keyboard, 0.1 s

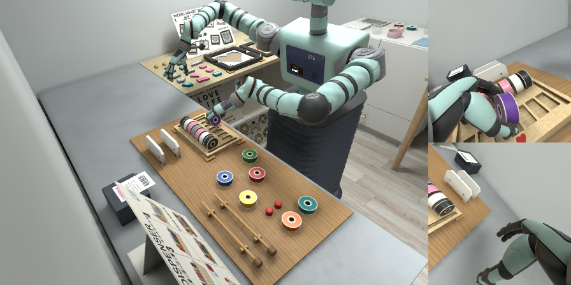R -189 523 1152, 0 100 0, -80 0 -59, 68, tips 13 -1 105, 20 80 105, 6 79 105. L -34 627 950, -35 88 31, 82 14 55, 51, tips 13 -8 105, 20 -71 105, 5 -71 105. Base. Camera 704, -4 62 78, 100 6 0

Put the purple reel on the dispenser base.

R> x1 L> a12 f1 w16 i3 j2 x15
